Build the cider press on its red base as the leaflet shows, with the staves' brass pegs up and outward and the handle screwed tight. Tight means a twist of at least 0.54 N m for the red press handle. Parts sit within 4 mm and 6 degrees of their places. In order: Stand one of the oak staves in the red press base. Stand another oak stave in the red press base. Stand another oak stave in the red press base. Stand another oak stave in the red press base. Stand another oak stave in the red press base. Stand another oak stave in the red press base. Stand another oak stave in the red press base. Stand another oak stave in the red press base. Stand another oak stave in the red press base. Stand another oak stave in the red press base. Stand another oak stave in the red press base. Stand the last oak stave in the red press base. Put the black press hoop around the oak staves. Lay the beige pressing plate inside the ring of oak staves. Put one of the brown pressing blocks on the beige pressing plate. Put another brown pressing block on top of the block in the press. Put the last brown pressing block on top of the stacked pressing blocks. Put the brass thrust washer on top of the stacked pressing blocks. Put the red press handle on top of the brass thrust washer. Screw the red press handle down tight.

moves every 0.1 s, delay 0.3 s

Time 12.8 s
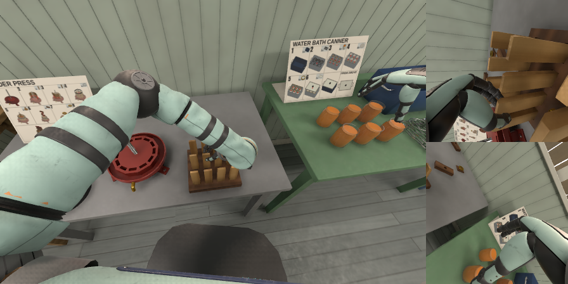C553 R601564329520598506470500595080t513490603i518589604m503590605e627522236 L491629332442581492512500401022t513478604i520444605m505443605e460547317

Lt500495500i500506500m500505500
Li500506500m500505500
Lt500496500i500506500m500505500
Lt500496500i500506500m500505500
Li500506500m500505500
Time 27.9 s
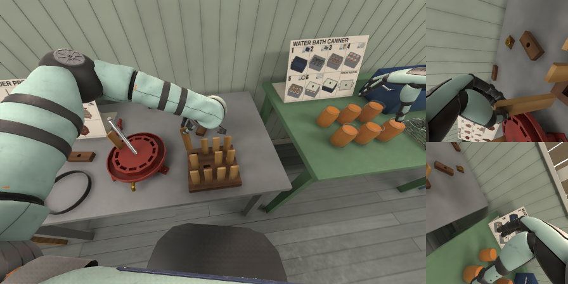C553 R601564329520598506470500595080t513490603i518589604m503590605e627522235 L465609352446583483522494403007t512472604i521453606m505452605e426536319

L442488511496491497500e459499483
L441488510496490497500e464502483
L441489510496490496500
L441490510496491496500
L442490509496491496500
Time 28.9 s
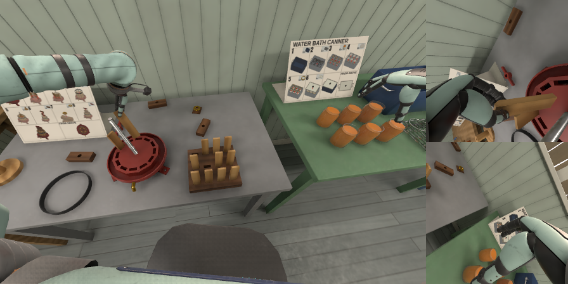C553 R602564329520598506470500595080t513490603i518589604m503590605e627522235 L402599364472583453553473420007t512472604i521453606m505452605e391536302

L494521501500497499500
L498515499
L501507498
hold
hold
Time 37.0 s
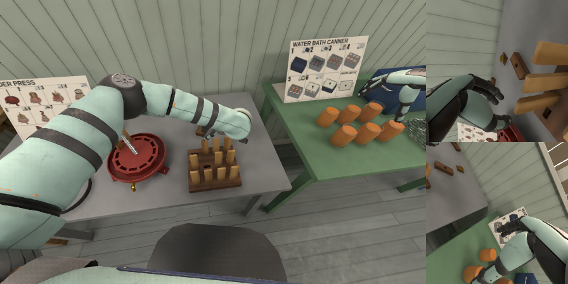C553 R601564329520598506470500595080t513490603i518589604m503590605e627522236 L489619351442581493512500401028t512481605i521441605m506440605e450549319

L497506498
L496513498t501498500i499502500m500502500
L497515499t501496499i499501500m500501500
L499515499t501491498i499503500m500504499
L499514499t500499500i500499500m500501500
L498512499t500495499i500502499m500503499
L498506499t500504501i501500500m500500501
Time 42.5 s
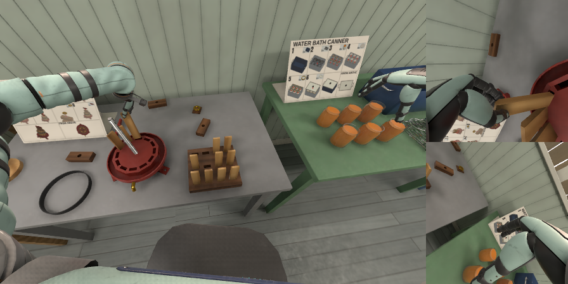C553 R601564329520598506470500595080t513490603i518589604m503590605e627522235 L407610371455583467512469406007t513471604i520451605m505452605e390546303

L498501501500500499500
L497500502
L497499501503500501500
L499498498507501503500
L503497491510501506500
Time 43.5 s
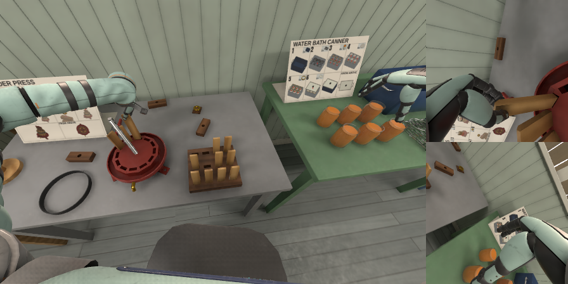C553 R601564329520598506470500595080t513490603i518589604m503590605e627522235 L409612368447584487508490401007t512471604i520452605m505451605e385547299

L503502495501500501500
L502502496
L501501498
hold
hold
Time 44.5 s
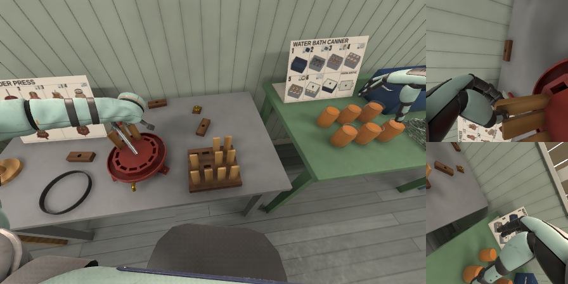C553 R601564329520598506470500595080t513490603i518589604m503590605e627522236 L411615364443582495508500400007t512471604i520452605m505452605e385549298

L499504499t501489497i499506498m500505498
L500501499t500496499i500502499m500502499
Lt500501500i500499500m500499500
Lt500501500m500498500
Lt500502500i500498500m500498500
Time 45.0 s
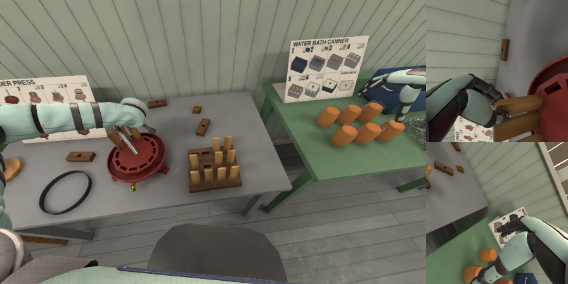C553 R601564329520598506470500595080t513490603i518589604m503590605e627522236 L411619364443582495508500400008t512472604i520451605m506452605e385551299

Lt500502500i500498500m500498500
Lt500505500i500493500m500494500
Lt500506500i500492500m500492500
Lm500493500
Li500496500
hold
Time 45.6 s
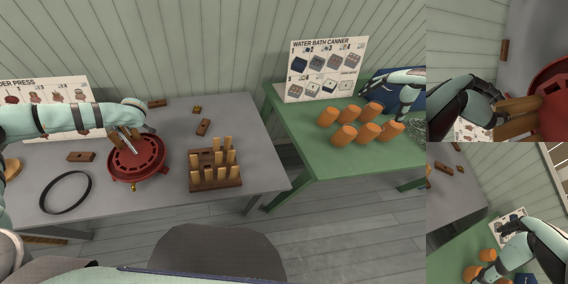C553 R601564329520598506470500595080t513490603i518589604m503590605e627522235 L411619364443582495508499400023t512479604i520443605m506444605e385551298

hold
L499497499
L499488499e500493500
L500478499e499485500
L503473498e500486500
L508474498t501501500m500499500
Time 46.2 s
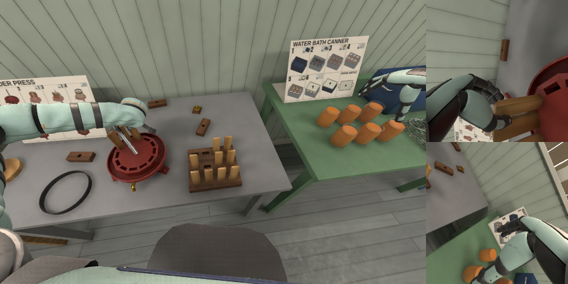C553 R602564329520598506470500595080t513490603i518589604m503590605e627522235 L411618364443582495508499400027t512480604i520441605m506441605e385550298

L520484497500499500500
L534496495
L547502495
L555505494500499501500
L559505493e544509529
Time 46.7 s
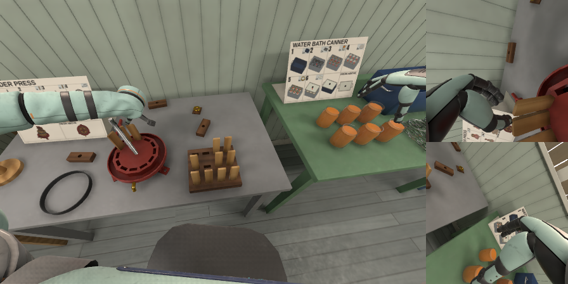C553 R602565329520598506470500595080t513490603i518589604m503590605e627522236 L418608363443582495509500400028t513481604i520441605m506440605e389547302

L559506492e546506526
L559506491500499500500
L559506490
L559507490
L559507491
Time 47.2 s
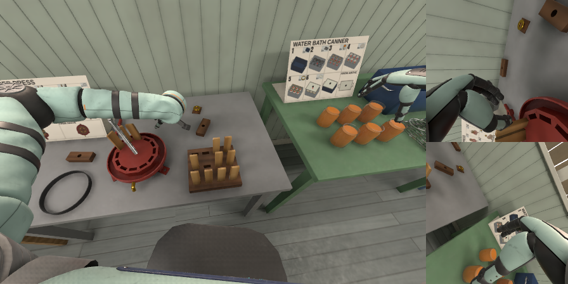C553 R601564329520598506470500595080t513490603i518589604m503590605e627522235 L448611359442581494510500401028t513481604i520441605m506440605e412550315

L559507492500499500500
L557507493
L552506493
L544505493
L532503495
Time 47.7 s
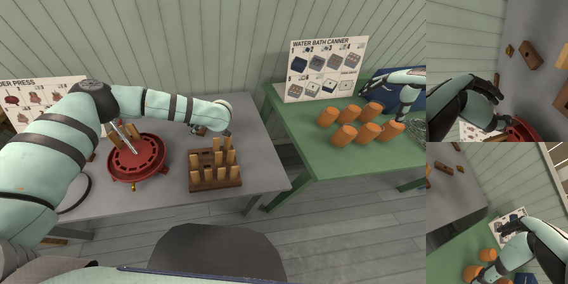C553 R601564329520598506470500595080t513490603i518589604m503590605e627522235 L484616354441581492513499401028t513481604i520441605m506440605e444554320

L521501496
L510500497
hold
L498499500500500500500
hold
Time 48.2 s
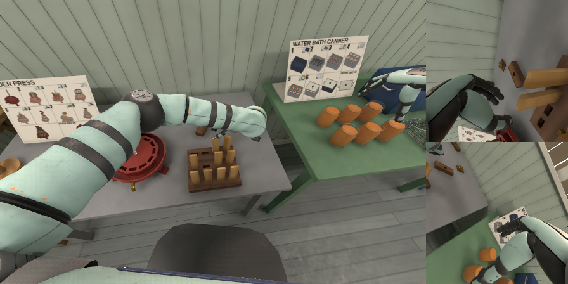C553 R601564329520598506470500595080t513490603i518589604m503590605e626522236 L501618352442581492512500401028t513481604i520441605m506440605e459557316

L499498499
L499499498
L499505498
L498512498501499500500t500498500i500502500m500503500
L498516499t500496500m500502500
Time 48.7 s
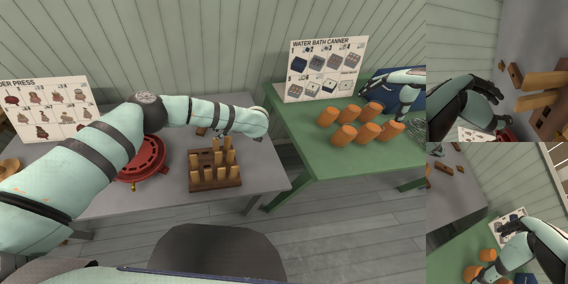C553 R601564329520598506470500595080t513490603i518589604m503590605e627522235 L501619352442581492512499401028t513481604i520441605m506440605e460558316

L499516499t500498500
L499514499t500496499i499502499m500502499
L498512498t499500500i500501500m500501500
L498506498
Li500499501
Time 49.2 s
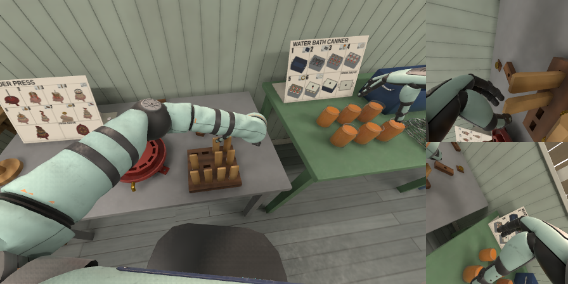C553 R601564329520598506470500595080t513490603i518589604m503590605e627522235 L501626352442581492513500401023t513478604i520443605m506442605e461563314

L499499499t500501500
Lt500498500i500503500m500502500
Lt500495500i500506500m500505500
Li500506500
Lt500496500i500506500m500505500
Lt500496500i500506500m500505500
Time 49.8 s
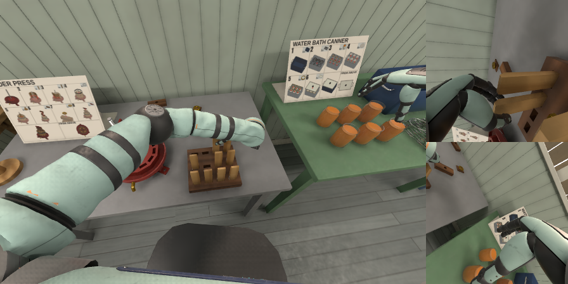C553 R601564329520598506470500595080t513490603i518589604m503590605e627522235 L500629352442581492513500401019t512477604i520445606m506445605e462565314

Lt500496500i500506500m500505500
Lt500501500i500501499m500505500
Lt500497499i499503499m500501499
Lt501489497i499506498m499503498
Lt502483494i498508497m499504497
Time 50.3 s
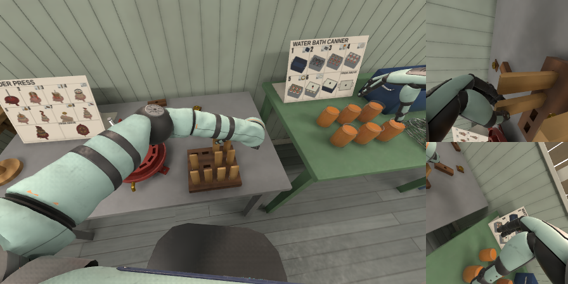C553 R601564329520598506470500595080t513490603i518589604m503590605e627522236 L500629352442581492513500401010t512473605i520452606m506451606e462565314

Lt502482494i498509497m499506497
Lm500507497
Li498510496
L498498499
hold
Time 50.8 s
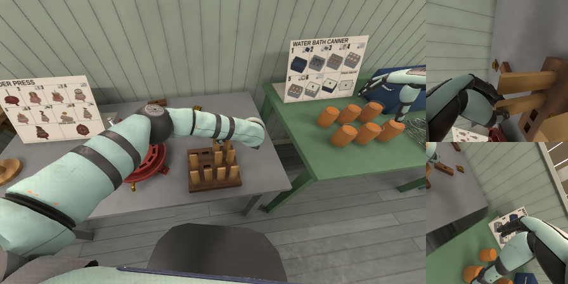C553 R601564329520598506470500595080t513490603i518589604m503590605e627522235 L500629352442581492513500401007t513472604i520452606m505452605e462565314

hold
hold
L500494500500501499500
L501488501
L500482500
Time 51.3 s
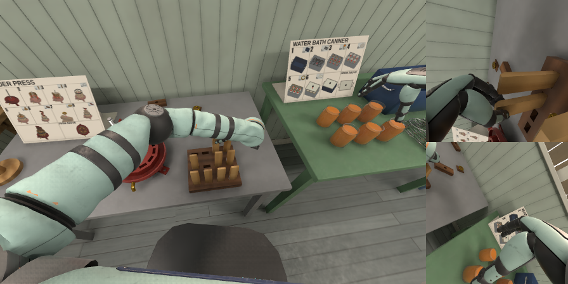C553 R601564329520598506470500595080t513490603i518589604m503590605e627522235 L500629352442581493513500401007t513472604i520452606m506452605e461565314

L498478499499500500500
L493475501498502499500e488488506
L487474502498504499500e477488507
L473480505497506499500e466489509
L460487508495507498500e454492508
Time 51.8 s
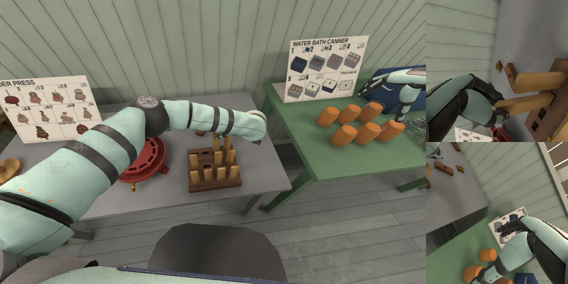C553 R601564329520598506470500595080t513490603i518589604m503590605e626522235 L500620353443582493511499401007t512472604i520453606m506452605e458559316

L449489510494508498500e443495504
L443489511494509498500
L441490510494509498500
L441490511493509499500
L441489511493509499500
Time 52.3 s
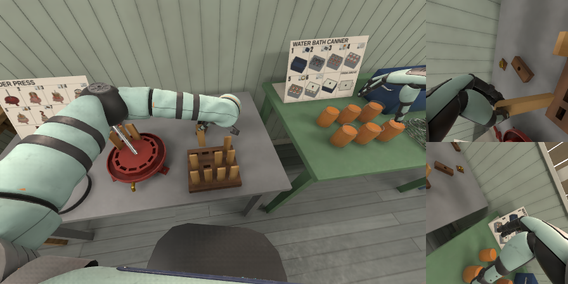C553 R601564329520598506470500595080t513490603i518589604m503590605e627522235 L478613358445583494496490401007t512472604i520453606m506452605e430555319

L441488511493509499500
L441488512494510499500
L442489512494510500500
L445489510494509500500
L450491509494508500500
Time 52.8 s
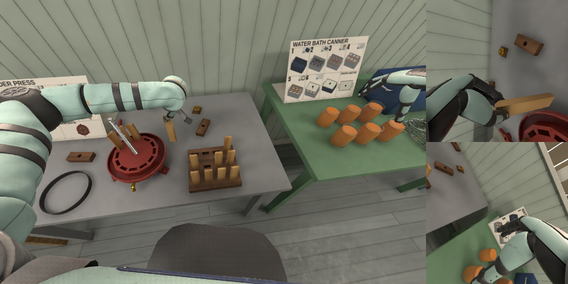C553 R601564329520598506470500595080t513490603i518589604m503590605e627522235 L443607366446584494476477406007t512472604i520453606m506452605e400551310

L462498507495507500500t501484494i499509497
L474506505497505500500
L487511502498503501500
L496512500
L500507499500500500500
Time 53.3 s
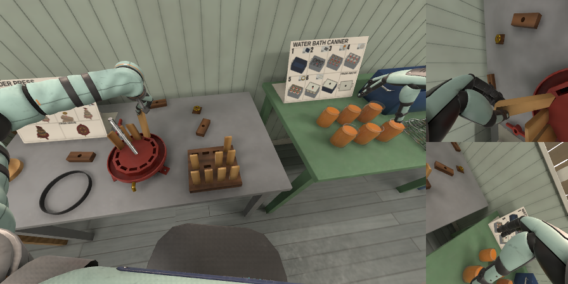C553 R602564329520598506470500595080t513490603i518589604m503590605e627522236 L423606370445583493464470412007t512472604i521453606m506452605e387549301

L500502498
hold
hold
hold
hold
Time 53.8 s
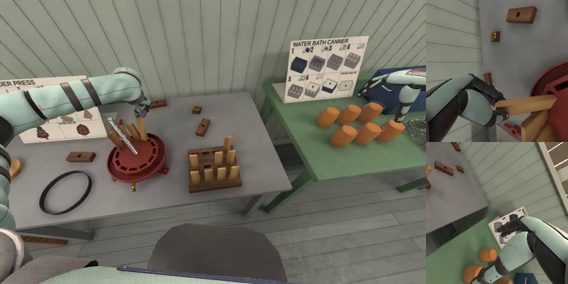C553 R601564329520598506470500595080t513490603i518589604m503590605e627522235 L422610370445583493464469412007t512472604i521453606m506452605e387551300

hold
L501499500
hold
L500498499
Lt503484494
hold
L499500498502499500500
L498504498505497499500
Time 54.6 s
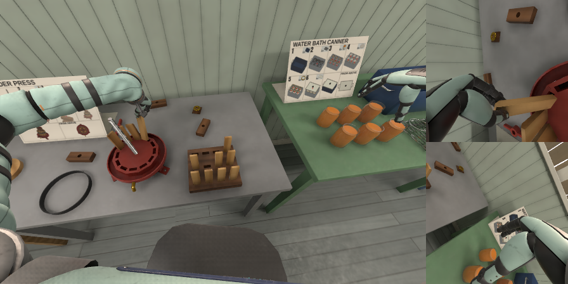C553 R601564329520598506470500595080t513490603i518589604m503590605e627522235 L422610370445583493464469412007t512472604i521453606m506452605e387551301

L498505498505497499500
L499504499
L499503501
L499501503
L499499503502500500500
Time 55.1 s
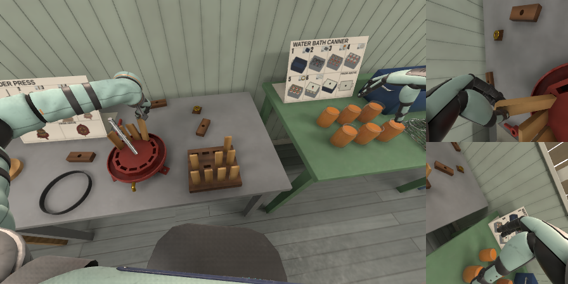C553 R602564329520598506470500595080t513490603i518589604m503590605e627522235 L422612370446584496466474409007t513472604i521453606m506452605e387553300

L499498500505500500500
L499498494509500500500
L498497487514501499500
L498498481516501499500
L498499479516501499500
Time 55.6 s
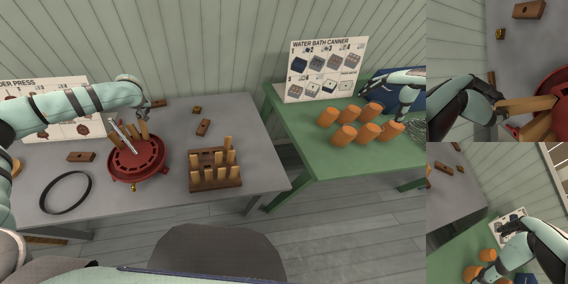C553 R601564329520598506470500595080t513490603i518589604m503590605e627522235 L421613371445584502467481408007t513472604i521453606m506452605e385554298

L499500482513501499500
L500501488508500500500
L501502493
L501503495
L500502497500500500500
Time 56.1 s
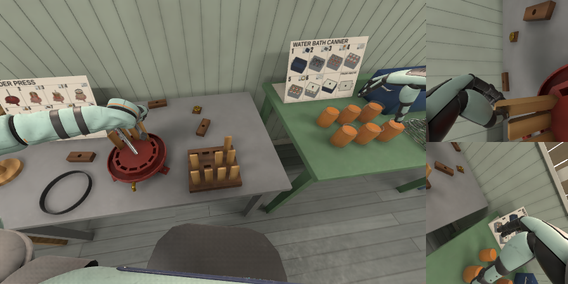C553 R602564329520598506470500595080t513490603i518589604m503590605e627522236 L421612364447582523465504407007t513471604i521453606m506451605e378555290

hold
hold
hold
L500498499
L500500499
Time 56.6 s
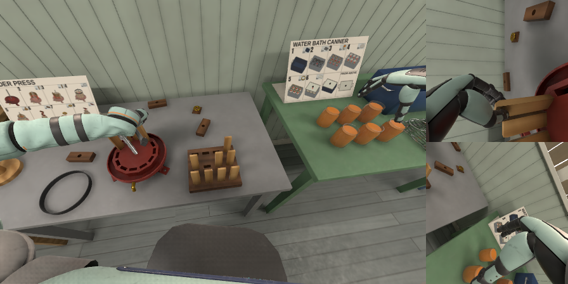C553 R602564329520598506470500595080t513490603i518589604m503590605e627522236 L421614362447581524465505406007t513472604i521453606m506452605e377556289

L500504499
L500507499
L500508498
L500507498
L499505499
L499503500t501492497i498505498m499504498
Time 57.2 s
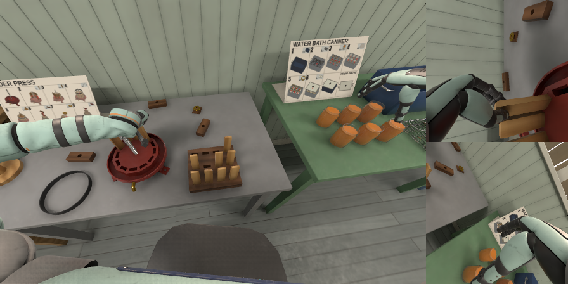C553 R601564329520598506470500595080t513490603i518589604m503590605e627522236 L421616362447581524465505406007t513472604i521453606m506452605e378558289

Lt499500500i500501500m500501500
Lt500501500i500499500m500499500
Lt500501500i500498500m500498500
Lt501501500i500497500m500497500
Lt501502500i500497500m500497500
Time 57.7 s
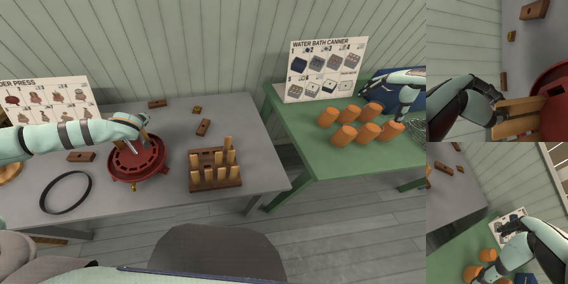C553 R602564329520598506470500595080t513490603i518589604m503590605e627522236 L421619362447581524465505406009t512473604i521452606m506451605e378559289

Lt501508500i500489500m500491500
Lt500507500i500491499
Lt500504500i499493499
hold
hold
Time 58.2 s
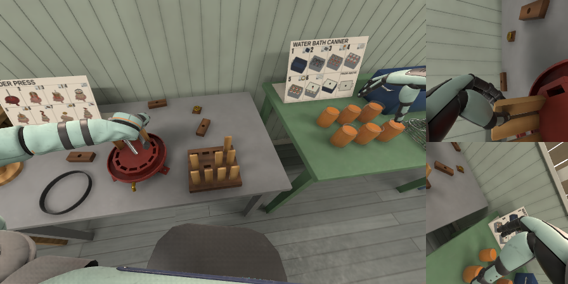C553 R602564329520598506470500595080t513490603i518589604m503590605e627522236 L421619362447581524465505406021t513478604i521445606m506445605e378559289

hold
L500492499
L500482499
L500477499500501500500e497483500
L500478498499503499500e496482498
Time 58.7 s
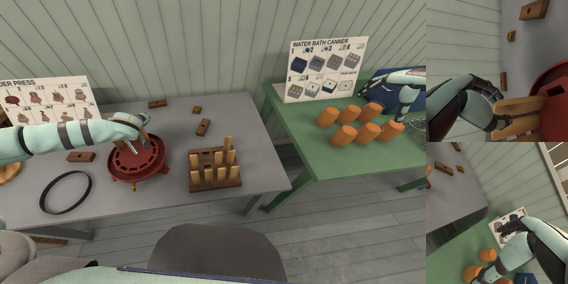C553 R602564329520598506470500595080t513490603i518589604m503590605e627522236 L421618362447581524465505406027t513480604i520440605m506441605e378559289

L505482495497507498500t500501500
L513485490494512497500
L522490485492517496500
L530495481491521496500
L535500478489523497500
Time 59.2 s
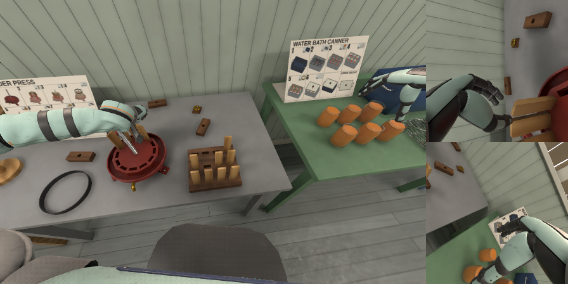C553 R602564329520598506470500595080t513490603i518589604m503590605e627522236 L424608360452584526455502411028t513481604i520440605m506441605e376550287

L538502478488525499500
L540502477489527500500
L539503476489527500500
L539503476490527501500
L540502476491528502500
